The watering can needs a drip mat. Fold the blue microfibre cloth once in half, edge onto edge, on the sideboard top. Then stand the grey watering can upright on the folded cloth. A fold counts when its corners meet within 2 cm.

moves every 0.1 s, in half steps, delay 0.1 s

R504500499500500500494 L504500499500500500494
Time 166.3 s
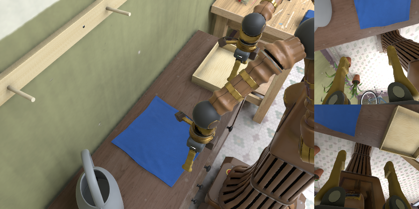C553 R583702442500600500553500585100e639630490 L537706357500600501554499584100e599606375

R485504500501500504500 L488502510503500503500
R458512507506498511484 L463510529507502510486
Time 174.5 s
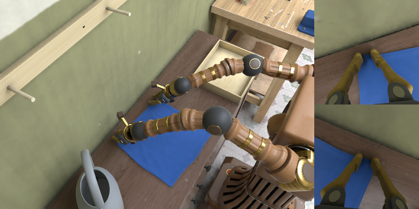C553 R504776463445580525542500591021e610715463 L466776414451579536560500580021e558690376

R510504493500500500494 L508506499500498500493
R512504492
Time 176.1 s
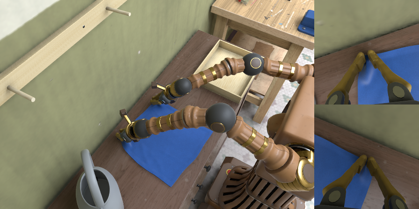C553 R505772459445579526542500591002e610713461 L469771414451579536560500580008e560686376

R550416465502500506500 L547416458504500505500
R560418458502500506500 L559420448504500507500
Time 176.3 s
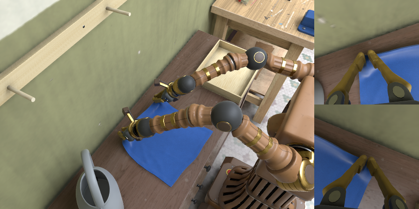C553 R508765457444579526542500591002e611707463 L472765411450578537560501580008e563680373

R567426452502500508500 L569428440504500507500
R573442445502500508500 L578446433506500506500
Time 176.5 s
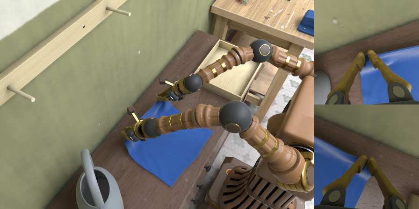C553 R513758453442577526542500591002e614699465 L477758407448577538560501580008e567672367

R579458439504500507500 L582462428506500506500
R584480435504502507500 L587484422506500506500
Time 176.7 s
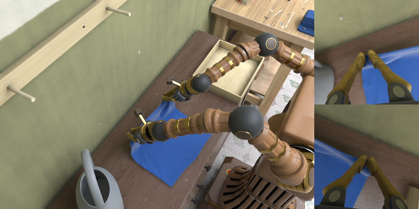C553 R518753449440575527542501591002e618691466 L484753402447575540560501580008e571665358

R586500435505502509500 L587502422506500506500
R585520437505502509500 L587522424506500505500
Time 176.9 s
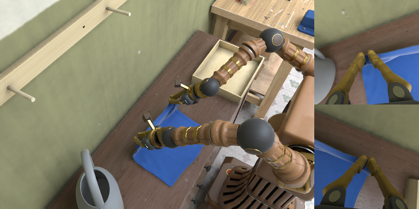C553 R525752443438573528542500591002e621685466 L491752396445573541560501580008e574662345

R583536438504500507500 L584534427504500505500e488554361
R580546441504500507500 L582546428504500505500e484572364
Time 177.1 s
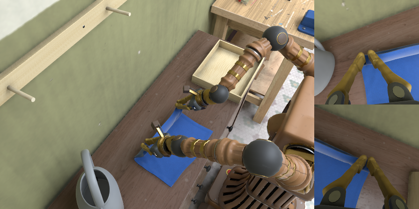C553 R532753438436571530543500591002e623681463 L498753390444571542560500580008e575663330

R578552442502500508500e486516477 L578552429504500507500e487584374
R572554448502500506500e477532488 L574554435e489584399
